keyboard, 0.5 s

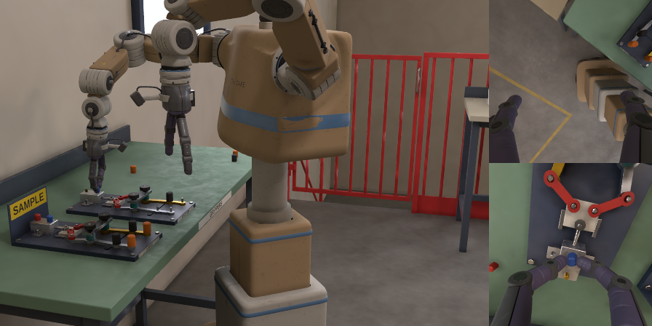R -432 546 1695, -7 100 5, -10 4 -99, 11, tips 0 -12 146, 0 15 146. L -133 319 1167, 0 100 0, -35 0 94, 126, tips 0 75 146, 0 -74 147. Base. Camera 1472, 0 27 96, 100 0 0

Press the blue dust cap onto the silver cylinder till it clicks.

R> f4 x11 thumb 0 10 -4 index 0 -14 -5
